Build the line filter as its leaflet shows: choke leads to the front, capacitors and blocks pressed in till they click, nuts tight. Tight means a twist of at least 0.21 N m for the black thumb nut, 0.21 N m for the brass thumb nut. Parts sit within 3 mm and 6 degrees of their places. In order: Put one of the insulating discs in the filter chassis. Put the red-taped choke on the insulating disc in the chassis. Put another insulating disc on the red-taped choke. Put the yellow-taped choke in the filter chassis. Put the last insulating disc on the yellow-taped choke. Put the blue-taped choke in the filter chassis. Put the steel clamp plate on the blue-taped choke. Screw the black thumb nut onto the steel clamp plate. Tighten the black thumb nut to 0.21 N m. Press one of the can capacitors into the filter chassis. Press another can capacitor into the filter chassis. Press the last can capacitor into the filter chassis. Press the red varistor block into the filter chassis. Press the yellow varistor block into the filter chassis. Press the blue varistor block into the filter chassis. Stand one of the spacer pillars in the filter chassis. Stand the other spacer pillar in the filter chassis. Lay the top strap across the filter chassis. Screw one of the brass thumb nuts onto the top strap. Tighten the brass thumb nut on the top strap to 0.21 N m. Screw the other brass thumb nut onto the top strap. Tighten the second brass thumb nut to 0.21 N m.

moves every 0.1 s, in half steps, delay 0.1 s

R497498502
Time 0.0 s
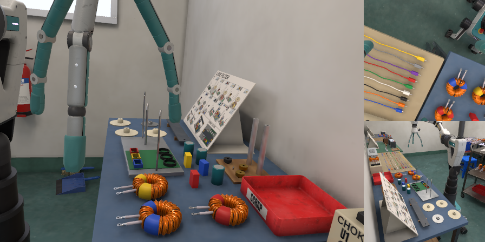C516 R478522322500600500493500600175t500404700i583548700m417548700e399454281

hold
R499498503e499504496
R499498503e501496494
Re502490492
Re500486490
R497500502e502482489
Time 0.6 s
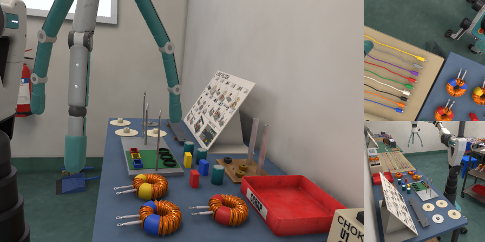C516 R478522322500600500493500600175t500404700i583548700m417548700e399453281

Re502478489
Re502476489
Re502476489
Re502476489
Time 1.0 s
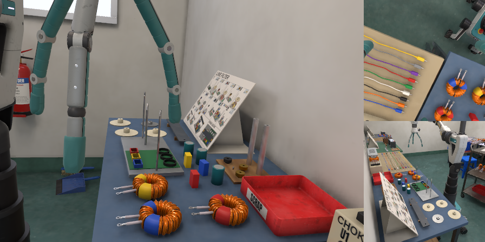C516 R478522322500600500493500600175t500404700i583548700m417548700e400448279

Re504476488
Re503478491
R498496504e503482491
Re502486492
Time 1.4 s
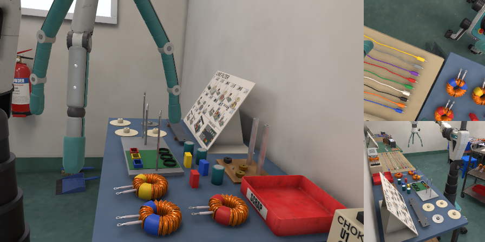C516 R478522322500600500493500600175t500404700i583548700m417548700e401443278

hold
hold
hold
hold
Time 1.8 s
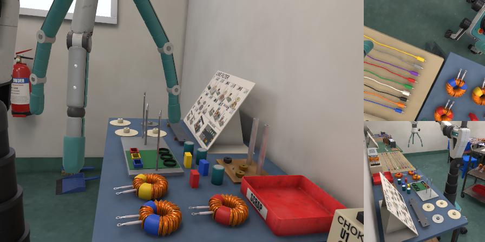C516 R478522322500600500493500600175t500404700i583548700m417548700e401440277

B500501501
B498505508
B495514522
B492524538
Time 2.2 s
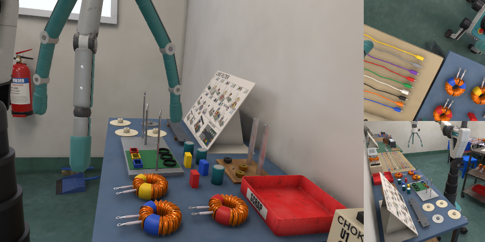C516 R479522324500600501491500600175t500404700i583548700m417548700e402440278

B489532552
B487538562
B485542568
B484543570
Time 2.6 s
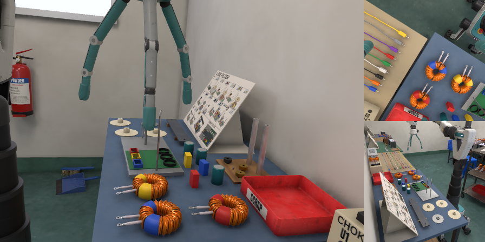C516 R485522350500600500477500597175t500404700i583548700m417548700e417439296

B484541568
B486537562
B488531553
B491523540
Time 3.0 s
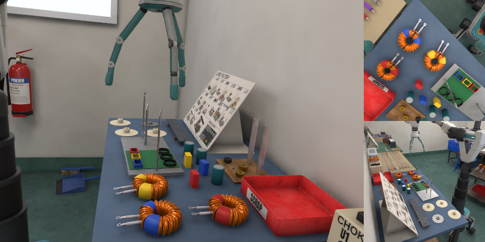C516 R487521395500600500457500590175t500404700i583548700m417548700e431440322

B495514524
B498505509
hold
hold
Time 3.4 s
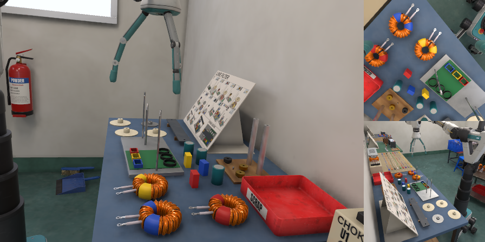C516 R486521406500600500451500587175t500404700i583548700m417548700e435441332

hold
hold
hold
hold
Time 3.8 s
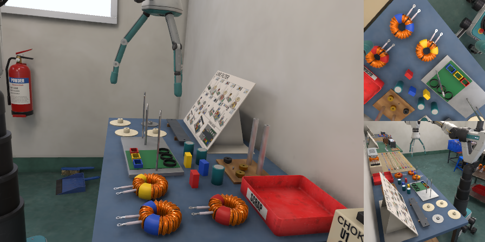C516 R487522404500600500451500587175t500404700i583548700m417548700e436440332

hold
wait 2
R497498502
hold
R496500501501500502500
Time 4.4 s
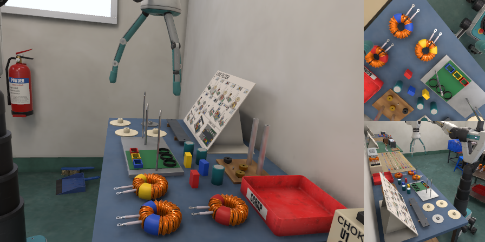C516 R486522405500600500451500587175t500404700i583548700m417548700e435440333

R494502502504502502500
R493506500507502503500e496538483
R490510502508502504500e497552478
R487514506509502503500e500564478
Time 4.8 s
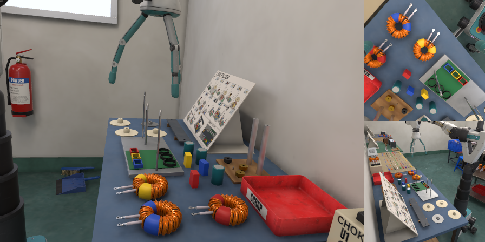C516 R485523405499600503452497588175t500404700i583548700m417548700e435442332

R485516510511502505500e501568480
R484518519512500506500e505574482
R482520527513498508500e510580486
R481522535514496510500e517588493
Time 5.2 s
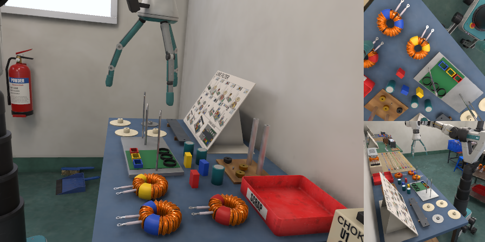C516 R483526407496599509453490588175t500404700i583548700m417548700e435453328

R480522548516494509500e523590501
R478520559516490509500
R477518569514486510500
R475514580513482508500e549580532
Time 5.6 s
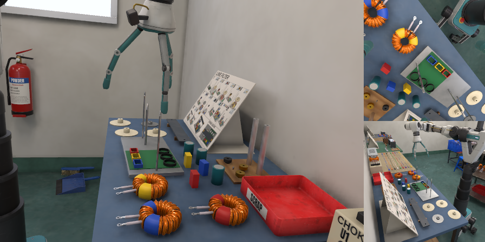C516 R480530415490598518450480584175t500404700i583548700m417548700e439468328

R475508590512478506500e555576544
R474500596509474503500e562560554
R472494600507470503500e568550567
R470488601504468499500e570538573
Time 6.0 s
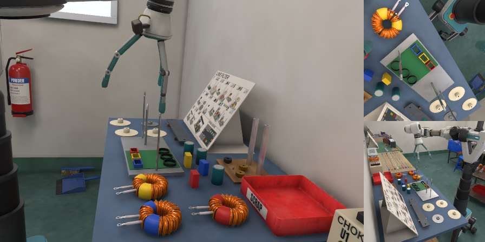C516 R476531430484596522441473576175t500404700i583548700m417548700e449483335

R470480601501468497500e571526577
R470476597498468494500e570512583
R468470590496468491500e568498591
R469468585494466487500e563486588
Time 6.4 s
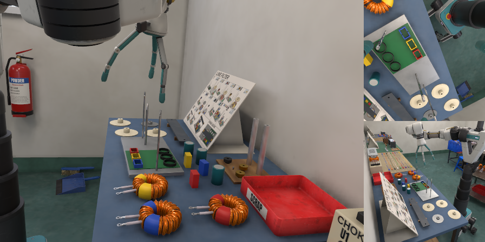C516 R471529446482596520427473563175t500404700i583548700m417548700e462488350

R470466577493468486500e557476585
R474466567490470485500e551466584
R475466559489474484500e543462580
R478468549489476484500e535456571
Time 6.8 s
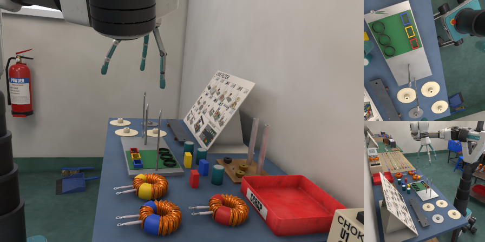C516 R467524458486598512415482550175t500404700i583548700m417548700e473485366

R481470543490478482500e527458564
R483472536490482482500e522460553
R486476529490486485500e518464546
R489480522492488489500e511466534
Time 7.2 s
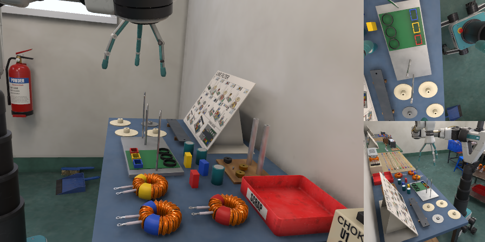C516 R465519464495600504409494540175t500404700i583548700m417548700e479478379

R490484514494492492500
R493490507497494495500
R495492503
hold
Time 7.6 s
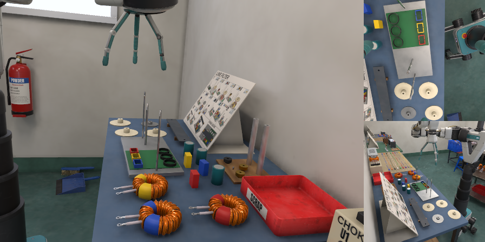C516 R465517466500600501407500536175t500404700i583548700m417548700e481473384

hold
R497498502
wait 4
R494496502
R492496503
hold
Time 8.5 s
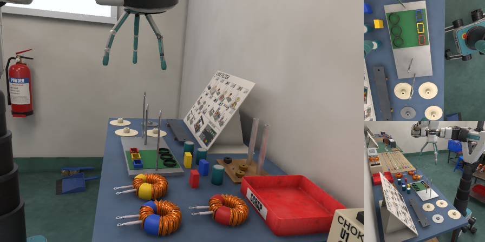C516 R465517467500600501406500535175t500404700i583548700m417548700e481473385

hold
hold
R499500506t500501500i499500500m501500500e498494494
R502504513499502498500t500507500i494497500m506497500e500488500
R503522529t500512500i490494500m510494500e502480506
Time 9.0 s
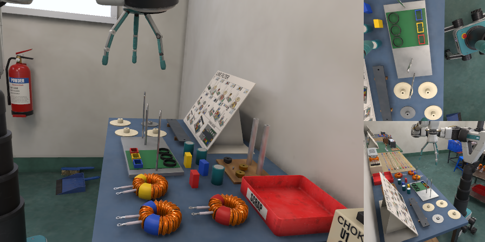C516 R464517467500600501406500535175t500404700i583548700m417548700e481473385

R506542544500504500500t500511500i490494500m510494500e503478515
R508564565500504500500t500511500i491494500m509494500e508494536
R509574584502504499500t500511500i491494500m509494500
R508582599t500511500i491495500m509495500
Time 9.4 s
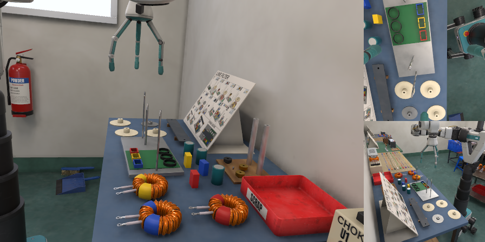C516 R466523473500600500407500537149t500419700i570540700m430540700e482470389

R505586609502504499500t500511500i490495500m510495500
R506590608t500511500i490495500m510495500
R509592601502504499500t500511500i490495500m510495500
R514592597t500511500i490494500m510494500
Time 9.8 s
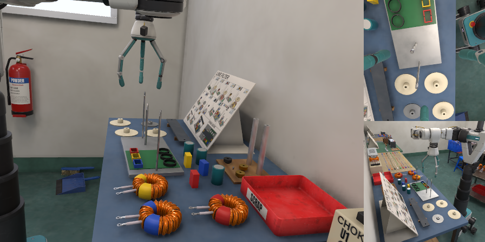C516 R468537490500600500408500539120t500434700i558533700m442533700e484475404

R517594595502504499500t500511500i490494500m510494500
R521594593t500511500i490494500m510494500
R523594593502504499500t500512500i490494500m510494500
R531592590t500503500i496497500m504497500
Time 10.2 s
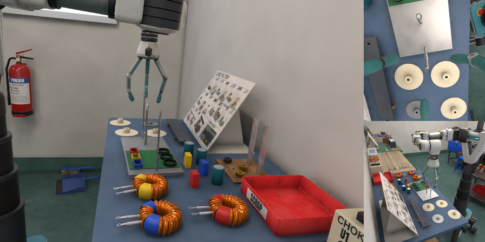C516 R471553506499600500409500541090t500449700i545526700m455526700e483483419

R537592584502504499500t500515498i481489497m519489497
R537596571t500503500i497498500m503498500
R531596559502504496500t500511498i488493498m512493498
R519586538t500495501i507504501m494504501
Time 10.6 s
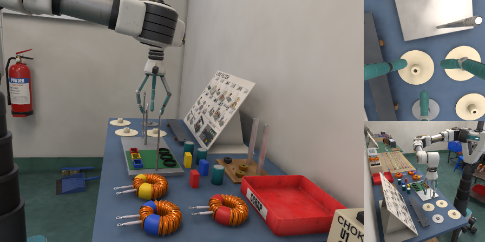C516 R477569520499600500409499543058t500463699i530517698m470517698e480490432

R508568519
R502544506502500499500t500494501i507504501m493504501
hold
hold
